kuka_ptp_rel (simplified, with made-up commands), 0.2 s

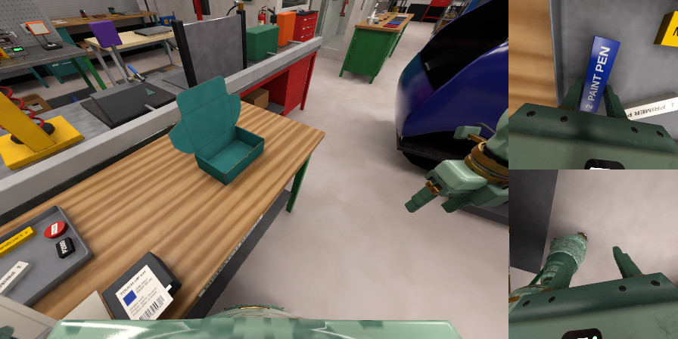R joints 99 89 -87 132 134 -117 83, 316 -382 232, 1 -1 -100, -1 -100 1, 70. L joints 108 105 -139 58 128 -68 15, 131 757 17, 1 -1 -100, 74 -67 1, 40. Torso joints 386. Base. Head 0 48. Camera 128 0 561, 66 0 -75, 0 -100 0

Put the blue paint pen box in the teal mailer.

R: PTP_REL {A1 0.00, A2 0.03, A3 0.00, A4 -0.01, A5 -0.01, A6 0.02, A7 -0.05}
L: PTP_REL {A1 -0.05, A2 0.03, A3 0.06, A4 0.05, A5 -0.02, A6 -0.01, A7 0.03}
L: GRIP(26.9)
